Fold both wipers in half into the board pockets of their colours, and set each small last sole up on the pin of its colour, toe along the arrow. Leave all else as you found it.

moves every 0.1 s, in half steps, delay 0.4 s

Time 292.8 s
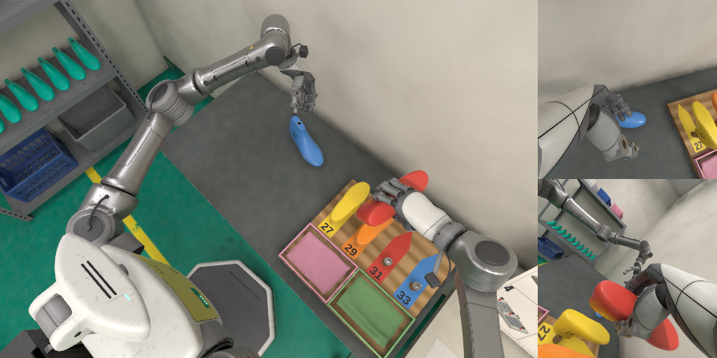C566 R557679305479587545443452567045t513518634i525578635m506580635r488582631e553638188 L509688389498575434439446441049t513482634i525417635m506417635r489416631e414664378

R521508469483496486500t500522496m501494498 L498514507529516491500e487506506
R521508469482496489500t500522496 L498514504529514491500
R520510468482498489500t500522496 L498512504528514492500t500498500i499501500r500501500
R520512468483498486500t500522496 L500514506529516494500t500494500i499504500m500502500
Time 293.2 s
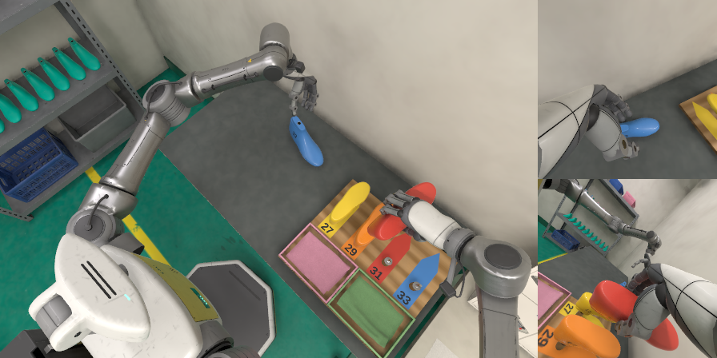C566 R564684296488594531436469571045t513518634i525578635m506580635r488582631e552635188 L510693391495589455429465439049t513482634i525417635m506417635r489416631e410666380

R519516470484496487500t500522496 L498520507528516492500t500499500i500501500m500501500
R515522477485496489500t500522496e508510512 L497526508523514493500
R511530482487498490500t500522496e510516512 L493532511522510495500r500501500
R510540487488498492500t500522496 L495538512519510494500
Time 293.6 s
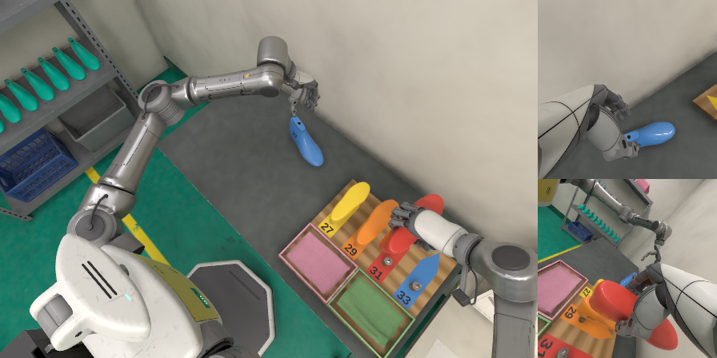C566 R569687290495598520433482572045t513518634i525578635m507580635r488582631e551634188 L510696393496597474421481442048t513481634i525418635m506417635r489416631e407667381

R506542492491498492500t500522496 L495538510515508495500m500501500
R505542493495498494500t500522496 L495538507510506497500
R502538496497498497500t500522496 L495532504506504498500
R497536497499500498500t500522496 L496528501
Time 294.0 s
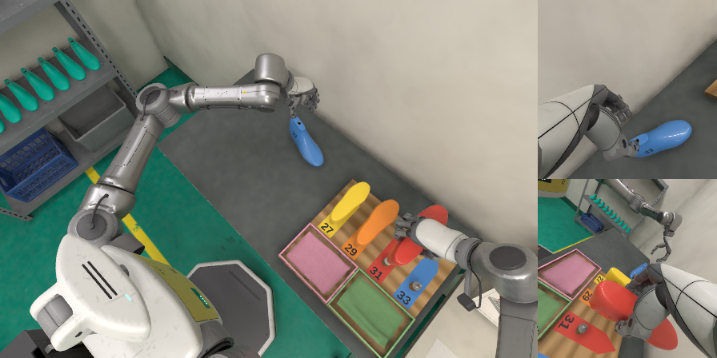C566 R573694284502600509431495572045t513518634i525578635m507580635r488582631e552635189 L510702396498600493415495447046t514481634i525418635m506418635r489417631e402671382

R494532500t500522496 L497526500
R494532500t500522496 L497526500
R497526500t500522496 L496520498
R497518500t500522496r501497500 L496514498
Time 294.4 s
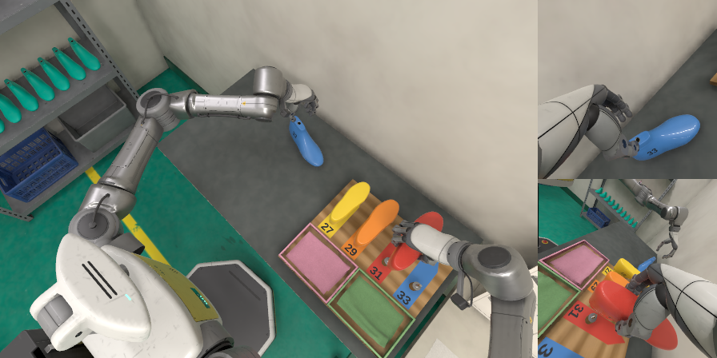C566 R575705283505600505430500571045t513518634i525578635m507580635r488582631e553638190 L510711398500600500413500451046t513481634i525418635m506419635r489417631e400678383

R496508498t500522496 L497508500
Rt500522496
Rt500521496
Rt500521496
